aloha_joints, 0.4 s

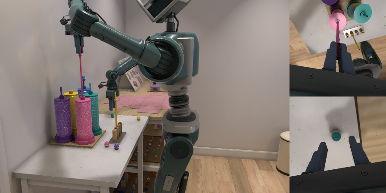R joints 83 64 -114 99 -98 60 -141, 419 -355 65, 1 1 -100, -2 -100 -1, 43. L joints 118 20 -88 83 -64 104 -144, 445 60 463, 0 0 -100, -50 -86 1, 7. Torso joints 494. Base. Camera -74 1303 587, 16 -95 -25, -99 -17 0
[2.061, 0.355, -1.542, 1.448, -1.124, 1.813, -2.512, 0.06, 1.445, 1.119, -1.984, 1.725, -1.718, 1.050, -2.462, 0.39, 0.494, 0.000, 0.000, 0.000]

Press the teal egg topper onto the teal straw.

[1.952, 0.403, -1.596, 1.590, -1.211, 1.686, -2.464, 0.00, 1.395, 1.048, -2.044, 1.645, -1.727, 0.947, -2.450, 0.39, 0.494, 0.000, 0.000, 0.000]
